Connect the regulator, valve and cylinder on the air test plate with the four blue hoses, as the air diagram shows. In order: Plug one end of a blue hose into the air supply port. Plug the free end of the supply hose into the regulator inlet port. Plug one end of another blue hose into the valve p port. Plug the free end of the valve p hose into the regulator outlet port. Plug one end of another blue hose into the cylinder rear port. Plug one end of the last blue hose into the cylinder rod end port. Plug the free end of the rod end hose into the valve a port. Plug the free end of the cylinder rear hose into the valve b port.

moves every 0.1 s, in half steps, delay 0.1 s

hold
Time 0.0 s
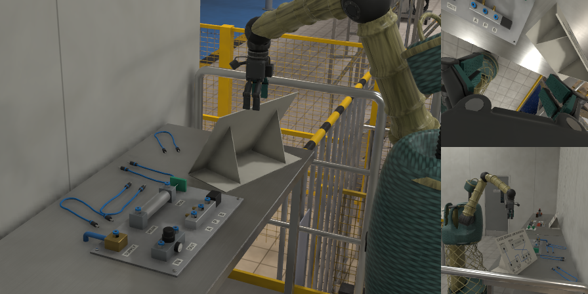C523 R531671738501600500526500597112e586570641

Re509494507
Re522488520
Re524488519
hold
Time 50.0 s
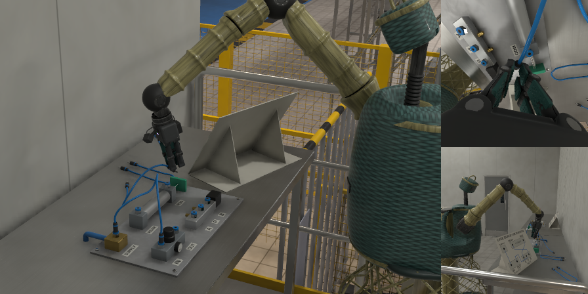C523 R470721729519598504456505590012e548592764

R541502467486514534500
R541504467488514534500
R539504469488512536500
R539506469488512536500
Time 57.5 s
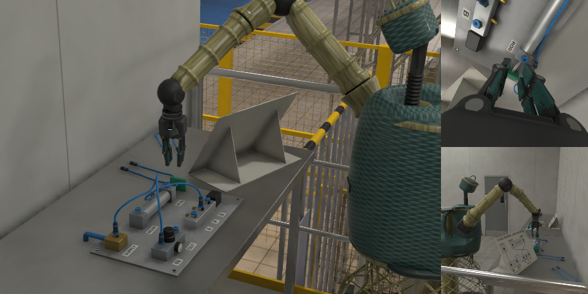C523 R465719735505599512401503510026e548598782

R460512519512464501512e475522489
R460516517512464503500e477522494
R462520518512464503521
R462526516511464505500
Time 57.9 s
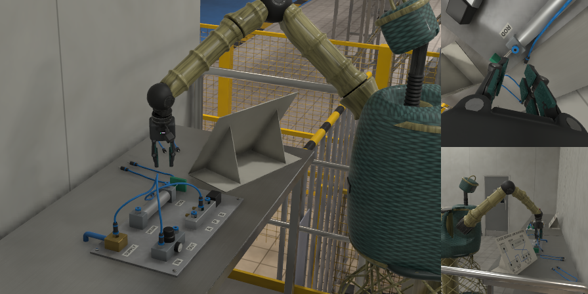C523 R456722739500598522402504482041e542603780

R464530516509464507512
R467540514509464507500
R471548513507466509500
R481552508505472509500
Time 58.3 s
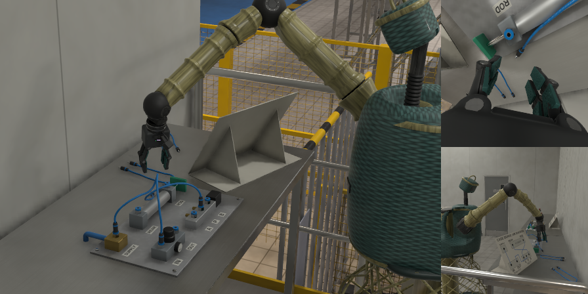C523 R448730743490596527410502457060e538607779

R492548503505480508500e486516500
R498528500502490504500e492510501
hold
hold
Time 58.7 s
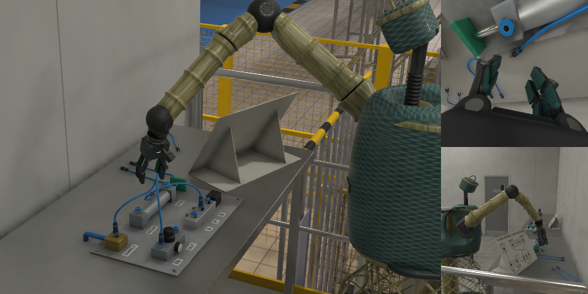C523 R446738744483595528416500446060e536609779

R502500498
hold
hold
R500522502504502504474
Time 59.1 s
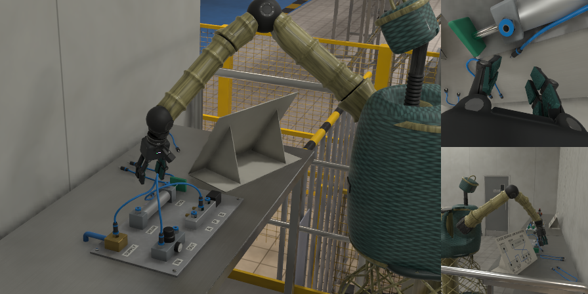C523 R446738744483595528416500446060e536609779

R500544502509504507500
R500552500509504505500
R500542500
R502528504502502502500
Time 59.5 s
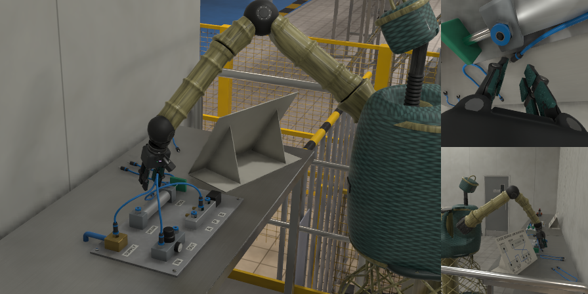C523 R446747744480593532414500448034e532612772

R502518502e492510497
hold
hold
hold
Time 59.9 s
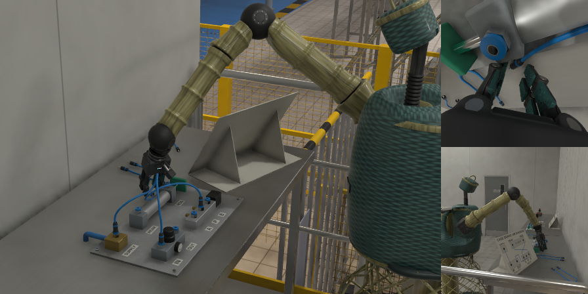C523 R446750744480592533414500449034e531613771

hold
R500500498
hold
hold
hold
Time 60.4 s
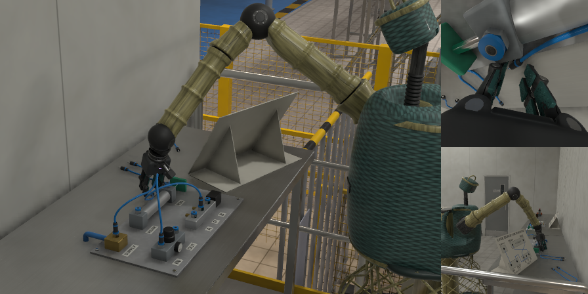C523 R446750744480592533414500449034e531613771

R500500498500500500466
R500500498
hold
hold
hold
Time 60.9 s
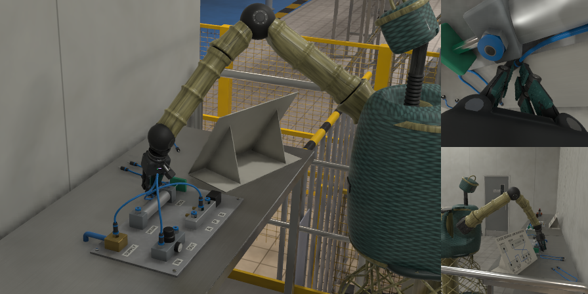C523 R446750744480592533414500449013e531613771

hold
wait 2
R503476494
R505450487496500498500
R509420477487502493500
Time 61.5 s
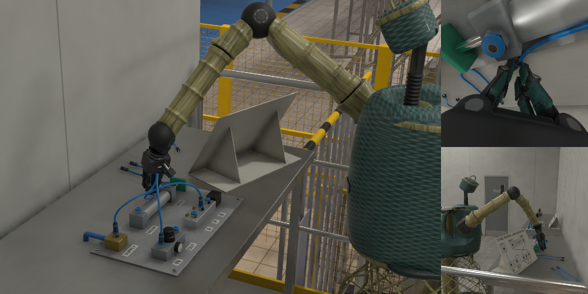C523 R446745743480593532414499449013e533610772

R513406468477506489500e536484566
R514402460470508485500e535496579
R515410456466508484500e528504573
R518420448464510484500
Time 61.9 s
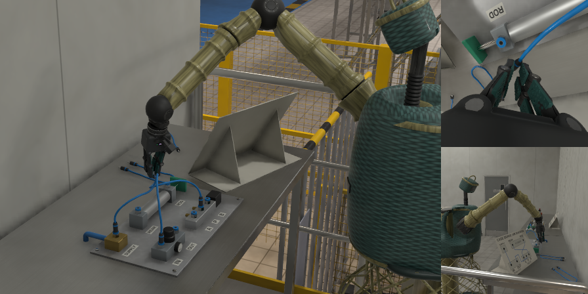C523 R449725735490599514412498453013e541608786

R521432439462510484500
R523448435462508486500
R523460435462510486500
R526472431460510488500
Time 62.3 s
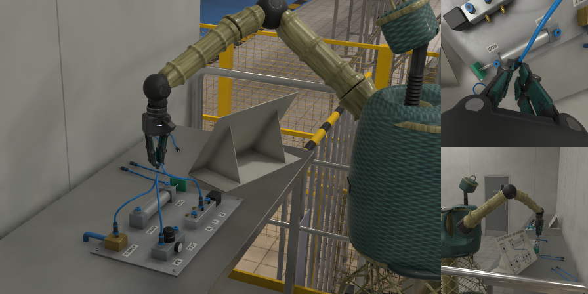C523 R454713721500599488408495461013e543611796

R528480424461510490500
R529490420461510490500e493544543
R529500416461510492500
R529510416459510495500
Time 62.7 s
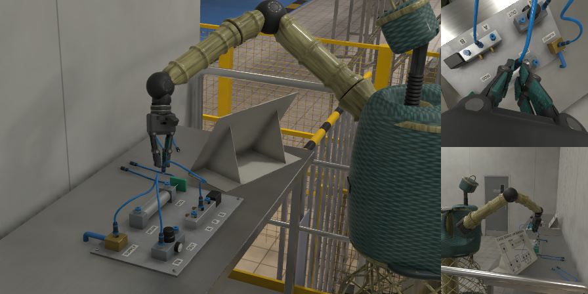C523 R460711704504592461405492469013e542618803

R530514412459512495500
R534522410461512494500
R534532408461510496500
R531548414464510498500
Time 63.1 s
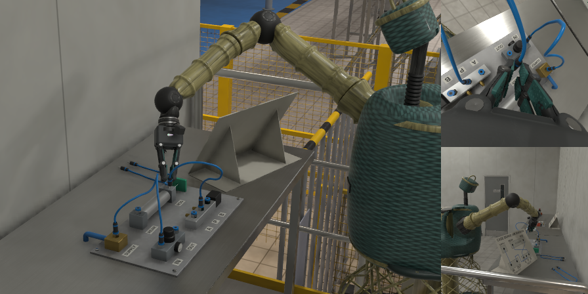C523 R468715685503578437403488480013e538629808

R526562427468510498500
R519564452478508498500
R509556477486504500500
R505532491
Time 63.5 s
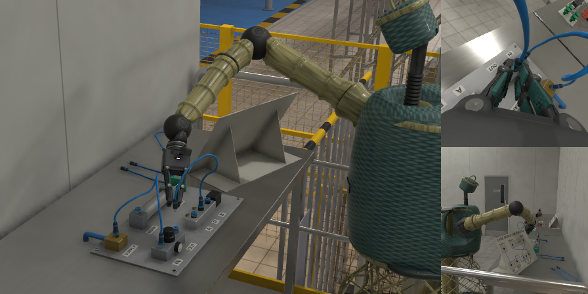C523 R471727674501566425402486487013e532643810

R502512498
hold
hold
R502516496498502496500
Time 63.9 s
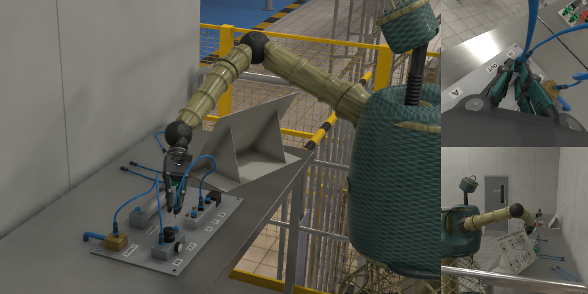C523 R472729674501565424402486487013e532645811

R502532496497502492500
R500536496497500492500
R500528498
R502522500500500500500
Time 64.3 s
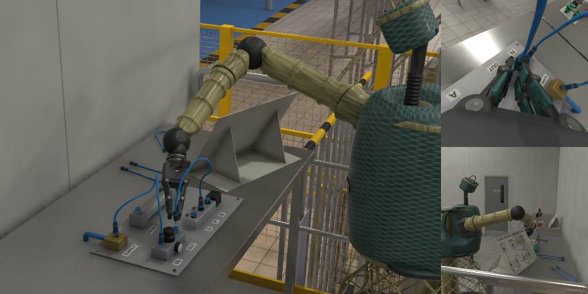C523 R472736673503564423401490488013e530651811

R502516500
R500512500
R500512498
hold
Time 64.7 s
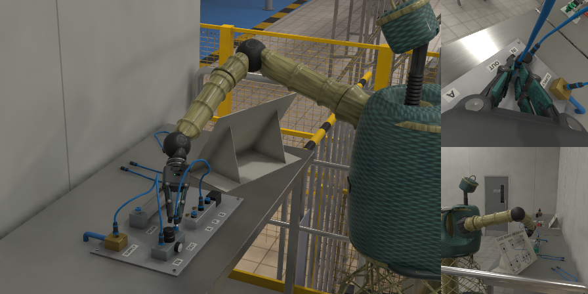C523 R472737673503563422401489488013e529653811

R500512498
hold
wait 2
R498504502502500502500
R496496504502500504500
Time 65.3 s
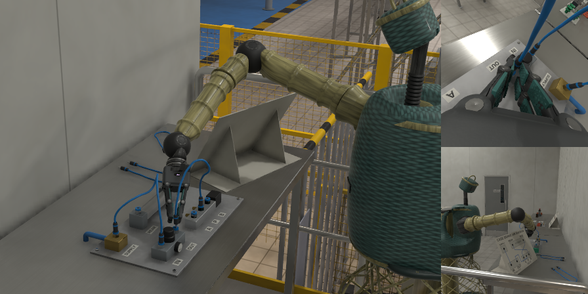C523 R472737673503563422401489488013e530653812

R496494502
hold
R500502500
R498508502
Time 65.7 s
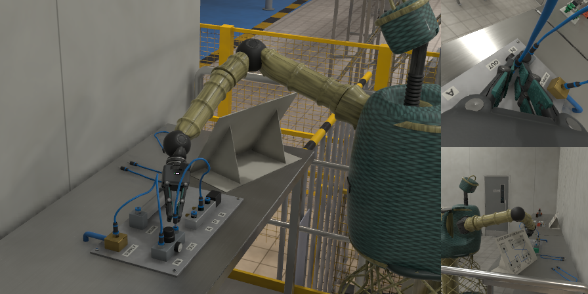C523 R471736674502564423402488488013e530652811

R498510502
R500508500
R500506500500502502500
hold
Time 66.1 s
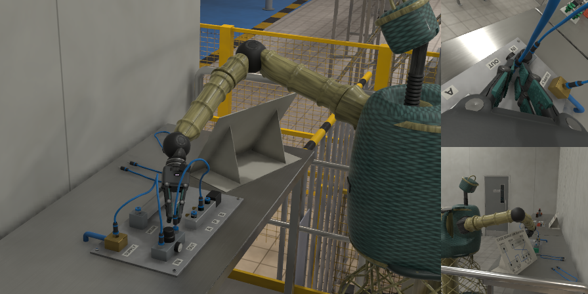C523 R471738674502563423402488488013e530653812

R500504498
hold
hold
R500508498504500500500
R500512496508500499500
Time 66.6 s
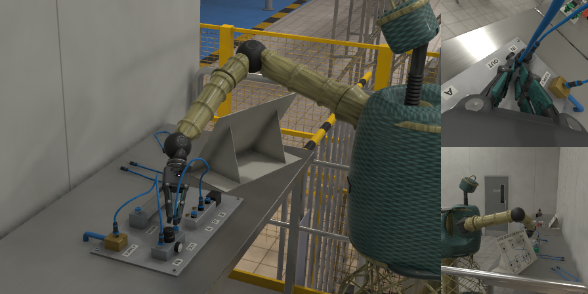C523 R471738674501563423402487488013e530653811

R500514496510500497500
R497516494510500497500
R498520496508500499500
R500524498
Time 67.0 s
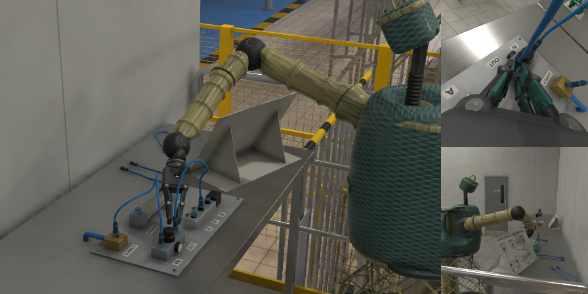C523 R471739674503567425401490487013e529650808

R498526498
R498526498
hold
hold
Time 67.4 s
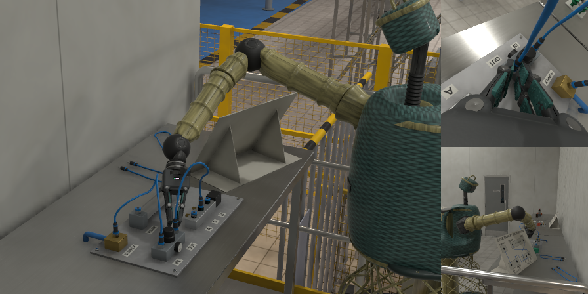C523 R472740674503566425401489487013e528651809

hold
R498510496
R498504496
R498500496
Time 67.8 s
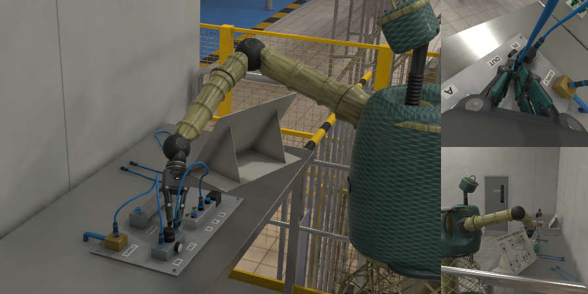C523 R472740674503567426401489487013e528650808

R498498496
hold
hold
hold
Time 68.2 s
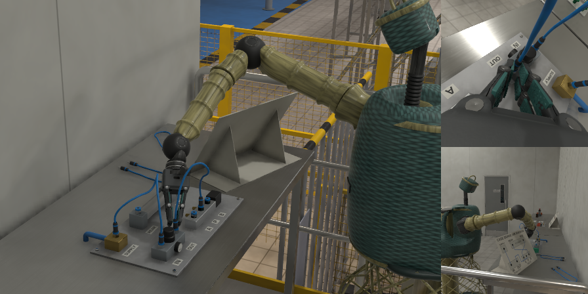C523 R472740674503568427401490487013e528648807

R498498498500500500513
hold
hold
R500500498
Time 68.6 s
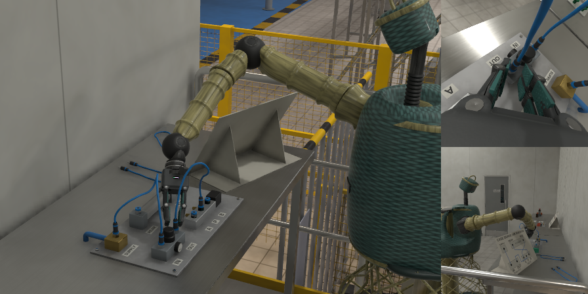C523 R471740673503568427401490487026e528648807

hold
R500500500
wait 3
R496484521
R491470547502500500500
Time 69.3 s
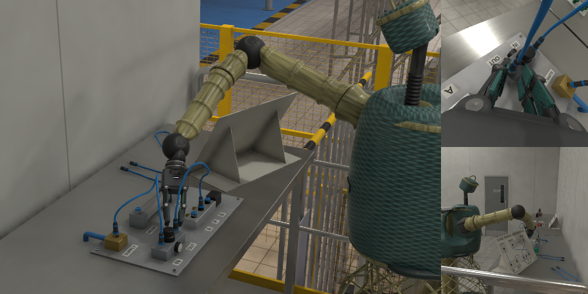C523 R471740674503568427401490487026e529648808

R482462574508496501500
R472462588514492502500e531472529
R464468591525488503500e525462511
R462474589532484502500
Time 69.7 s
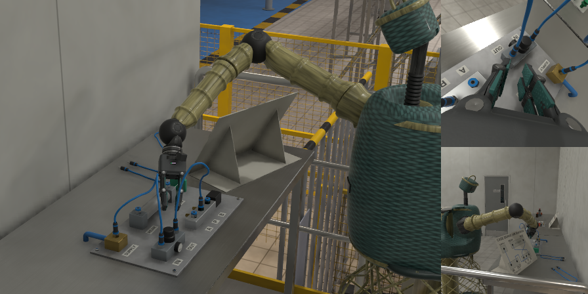C523 R466732690504573432402490483026e536642814

R459476585535484504500
R461480581535484506500
R462486577535482508500
R462488573537482510500
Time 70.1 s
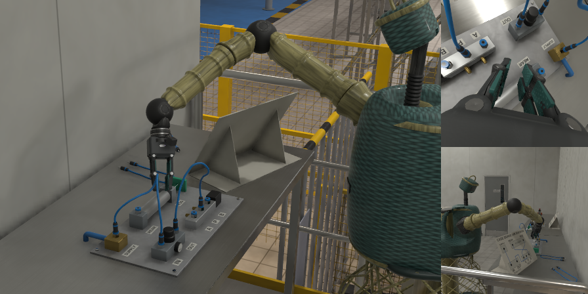C523 R458727709508588452405492469026e538632810

R463488569537484510500
R465488564536484512500
R467490562536482514500
R467494562536482514500
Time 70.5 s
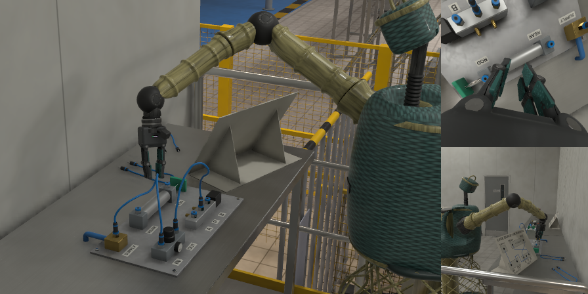C523 R450725724505597476411494456026e538623802

R466494560534484514500e500470468
R466494558534484516500
R466494560532484519500
R468494558532484519500
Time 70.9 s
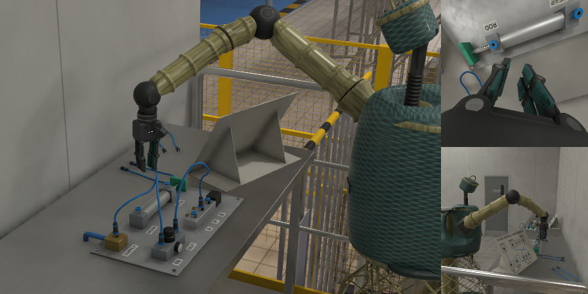C523 R443724737495600500417496444026e539617796

R468496558532484521500
R468498560530484521500e508474479
R471500562529482523500e508476483
R469500564529484523500e510474481
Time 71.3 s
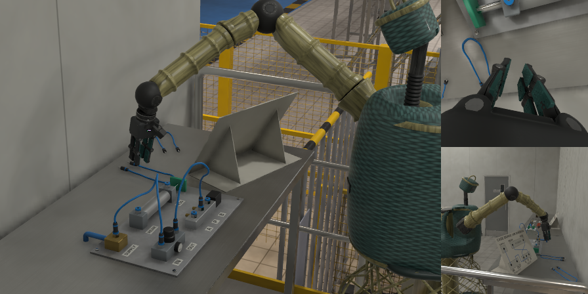C523 R436723750480596520425498434026e540611792

R469502564529484525500e510476479
R469504564527484525511e508478479
R467506566525484525500e506482479
R468510570525484527518e502488482
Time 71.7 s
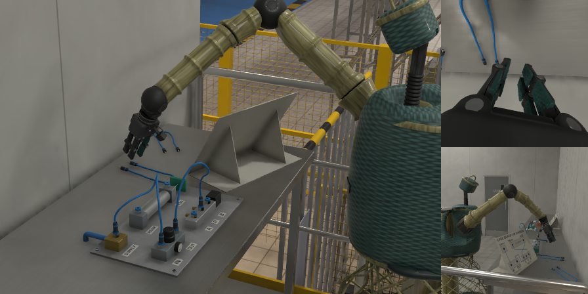C523 R429724764460585534434499425037e542607788

R466516576525484529500e497496488
R464522576523482530512e492508497
R464536576521484528500e483528514
R468550574519486526500e480548534
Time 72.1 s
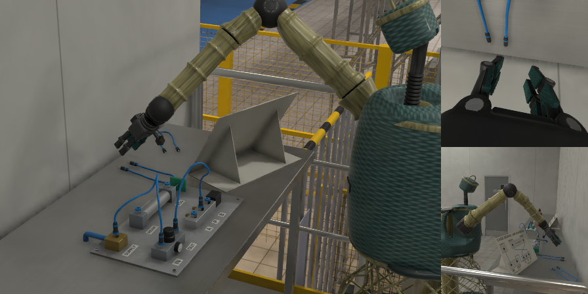C523 R422728780440569541444500417060e540609788

R478556553512488521500
R489550527508492513500
R497526506
R500508498
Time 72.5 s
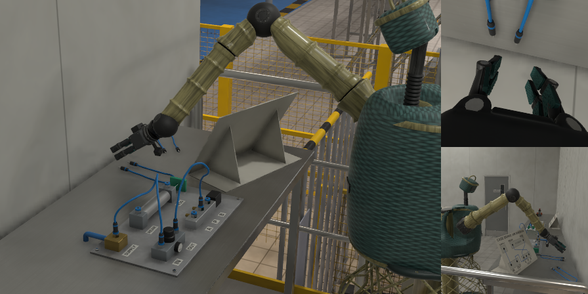C523 R417738790430558541450500414059e537618794

R502500500
hold
R500506504500500500475
R503524506
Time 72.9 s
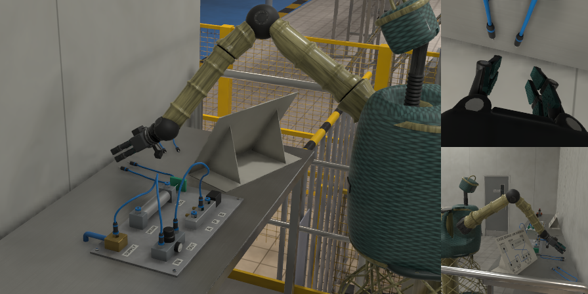C523 R418739790429557541450500414059e537619794

R507546509500502502500
R507554509e482540516
R503550508e483536512
R502534504e487526506
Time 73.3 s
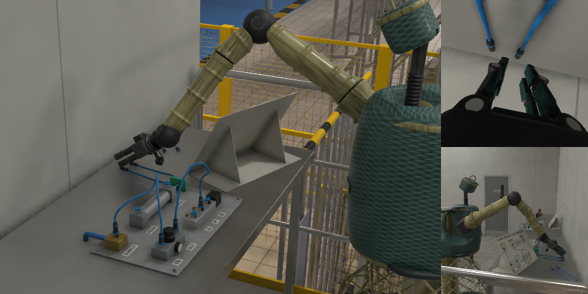C523 R418748792429557542449500414034e533626797

R502518498e492516503
R500506498e496508500
Re498504500
hold
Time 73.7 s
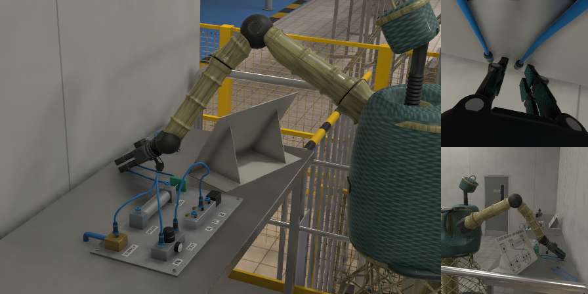C523 R419751792429556542449500414035e532627797

hold
R500506500500500498465
hold
R500506496498500500500
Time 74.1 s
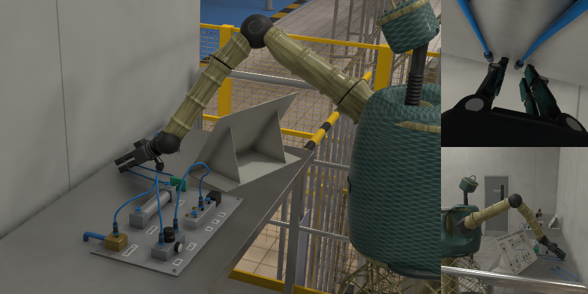C523 R419751792429557543449501414022e532627796

hold
hold
hold
R499482490498502498500
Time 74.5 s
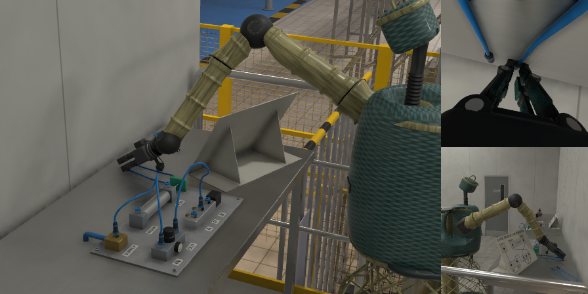C523 R419751792429556543449501414013e532627796

R498454480496504498500e512468485
R496424464494516499500e514450462
R499408454491526495500e510442443
R498410446487534493500e507446437
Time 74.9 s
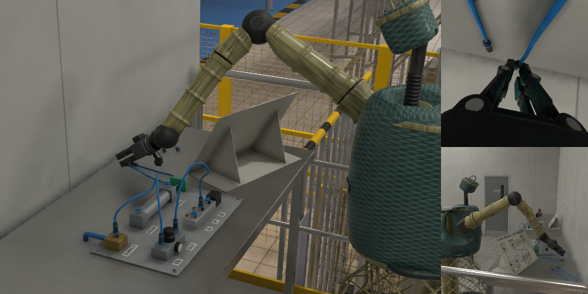C523 R418741787433559545442498418013e535618789

R496420442483536494500e504460447
R496432442481534494500e502476462
R496438442479532494500e501486476
R498448442475532495500
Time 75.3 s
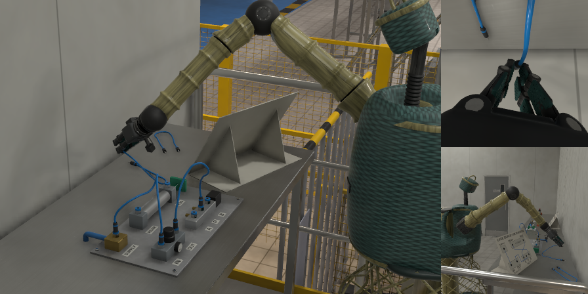C523 R417724775448567553424492436013e536612781

R497456438473530495500
R497466438473528497500
R497474440472526497500e492510497
R498482442470526497500e490514503
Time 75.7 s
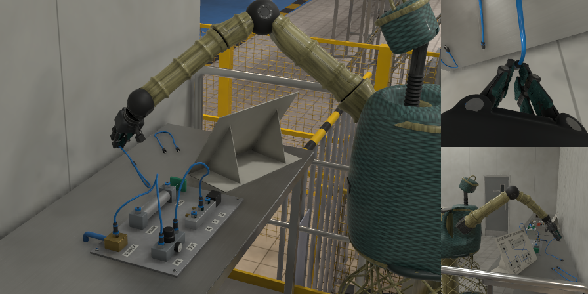C523 R417716762462579549411484457013e535612779

R498490444470526499500e488516503
R500496444470524499500e489516505
R500500444468524500500e491518509
R500502444468524502500e491518511
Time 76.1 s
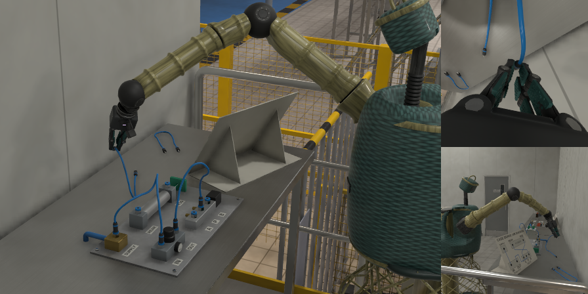C523 R416714750470589536405477479013e532615779

R500508448468522502500
R502512447468522502500
R502512447466522502500
R502514445466522504500
